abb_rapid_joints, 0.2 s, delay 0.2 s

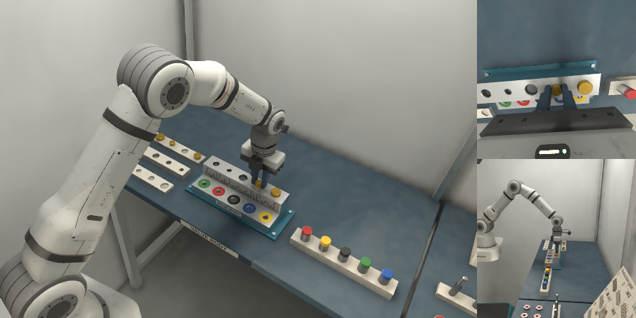R joints 19 37 94 0 48 -10, 605 -189 97, 0 0 -100, -16 -99 0, 20. Torso joints 523. Base. Camera -104 -415 850, 68 28 -67, 42 -90 5
MoveAbsJ [19.2,37.5,94.0,0.2,48.2,-10.4], vmax, fine, tool0;
g_MoveTo 20.5;
Set_torso [523.1];
Set_base [0.0,0.0,0.0];

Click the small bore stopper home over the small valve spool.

MoveAbsJ [19.2,38.5,94.0,0.2,47.3,-10.4], vmax, fine, tool0;
g_MoveTo 0.0;
Set_base [0.1,0.0,0.0];
